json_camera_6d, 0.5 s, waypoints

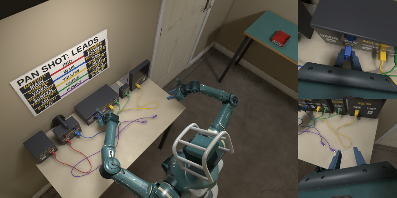R 140 -25 1422, -67 25 70, 28 -79 55, 38. L -322 130 1401, -53 6 85, 67 -58 46, 19. Base. Camera 1316, 10 -54 -83
{"right": {"position": [0.140, -0.025, 1.422], "rotation": [-0.690, -0.563, -0.454, 0.282, -0.788, 0.548], "gripper": 0.038}, "left": {"position": [-0.322, 0.130, 1.401], "rotation": [-0.518, -0.813, -0.267, 0.671, -0.579, 0.463], "gripper": 0.019}, "base": [0.000, 0.000, 0.000]}

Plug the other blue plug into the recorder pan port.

{"right": {"position": [0.140, -0.025, 1.422], "rotation": [-0.690, -0.563, -0.454, 0.282, -0.787, 0.548], "gripper": 0.038}, "left": {"position": [-0.332, 0.121, 1.406], "rotation": [-0.513, -0.813, -0.274, 0.671, -0.579, 0.463], "gripper": 0.000}, "base": [0.000, 0.000, 0.000]}
